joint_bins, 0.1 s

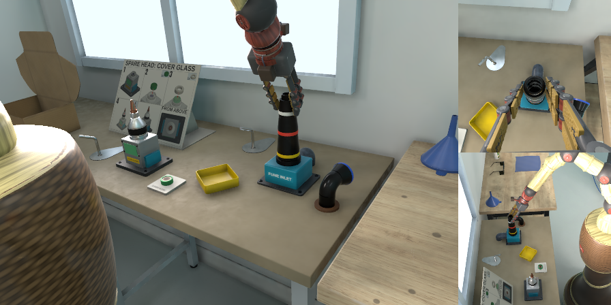R joints 36 22 33 95 84 16 69, 614 -335 228, 53 -5 -85, -9 -100 0, 44. Torso joints 410. Base. Camera -232 -583 515, 81 40 -43, 41 -91 -8

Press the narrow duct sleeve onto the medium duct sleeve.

128 128 128 128 128 128 128 136 128 128 128 128
